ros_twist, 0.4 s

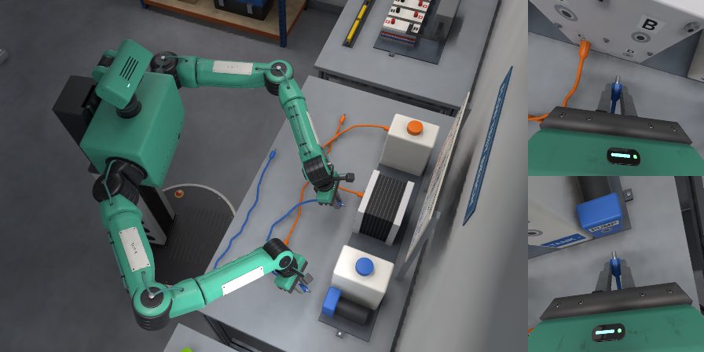R 672 -355 91, 37 -12 -92, -30 -95 0, 17. L 739 -37 90, 39 -3 -92, -11 -99 -1, 16. Base. Camera 748 -791 1564, -17 48 -86, 97 22 -7

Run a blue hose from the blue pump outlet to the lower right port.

right_twist: {linear: {x: 0.076, y: -0.010, z: -0.078}, angular: {x: -0.02, y: 0.00, z: 0.20}}
right_gripper: {position: 0.000}
left_twist: {linear: {x: 0.070, y: -0.026, z: -0.083}, angular: {x: -0.01, y: 0.00, z: -0.19}}
left_gripper: {position: 0.000}
cmd_vel: {linear: {x: 0.000, y: 0.000}, angular: {z: 0.000}}
